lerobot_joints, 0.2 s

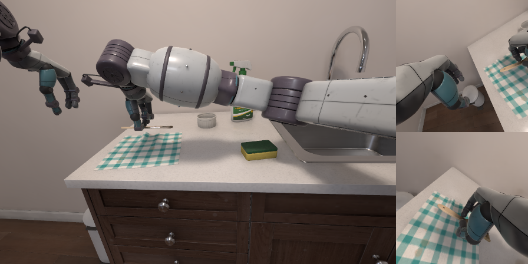R joints 112 23 -66 82 37 -109 86, 908 -114 986, 1 -1 -100, 71 -71 1, 2, tips 24 41 132, 27 71 136, 9 55 79. L joints 122 15 -57 44 73 -76 -14, 1029 85 1092, 1 0 -100, -78 62 0, 52, tips 22 -22 153, 30 -94 155, 6 -95 154. Torso joints 350. Camera 306 100 1210, 74 -55 -38, -62 -78 -7
{"right_j1.pos": 112.0, "right_j2.pos": 23.3, "right_j3.pos": -66.3, "right_j4.pos": 81.7, "right_j5.pos": 37.3, "right_j6.pos": -109.4, "right_j7.pos": 86.4, "right_grip.pos": 1, "right_thumb_x.pos": 24.4, "right_thumb_y.pos": 41.1, "right_thumb_z.pos": 132.2, "right_index_x.pos": 26.9, "right_index_y.pos": 71.1, "right_index_z.pos": 136.0, "right_middle_x.pos": 8.6, "right_middle_y.pos": 55.0, "right_middle_z.pos": 79.0, "left_j1.pos": 121.9, "left_j2.pos": 15.4, "left_j3.pos": -56.6, "left_j4.pos": 44.4, "left_j5.pos": 73.2, "left_j6.pos": -75.6, "left_j7.pos": -14.2, "left_grip.pos": 44, "left_thumb_x.pos": 21.6, "left_thumb_y.pos": -21.6, "left_thumb_z.pos": 153.0, "left_index_x.pos": 29.7, "left_index_y.pos": -94.1, "left_index_z.pos": 154.6, "left_middle_x.pos": 5.9, "left_middle_y.pos": -94.5, "left_middle_z.pos": 154.4, "t1.pos": 350.1}

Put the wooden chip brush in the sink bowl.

{"right_j1.pos": 113.2, "right_j2.pos": 30.1, "right_j3.pos": -67.7, "right_j4.pos": 89.2, "right_j5.pos": 41.9, "right_j6.pos": -110.5, "right_j7.pos": 88.0, "right_grip.pos": 0, "right_thumb_x.pos": 25.0, "right_thumb_y.pos": 45.9, "right_thumb_z.pos": 130.6, "right_index_x.pos": 27.8, "right_index_y.pos": 65.6, "right_index_z.pos": 133.2, "right_middle_x.pos": 8.6, "right_middle_y.pos": 55.1, "right_middle_z.pos": 78.9, "left_j1.pos": 121.9, "left_j2.pos": 15.4, "left_j3.pos": -56.6, "left_j4.pos": 44.3, "left_j5.pos": 73.2, "left_j6.pos": -75.6, "left_j7.pos": -14.2, "left_grip.pos": 45, "left_thumb_x.pos": 21.7, "left_thumb_y.pos": -21.4, "left_thumb_z.pos": 153.0, "left_index_x.pos": 29.7, "left_index_y.pos": -94.3, "left_index_z.pos": 154.9, "left_middle_x.pos": 6.0, "left_middle_y.pos": -94.5, "left_middle_z.pos": 154.5, "t1.pos": 350.3}
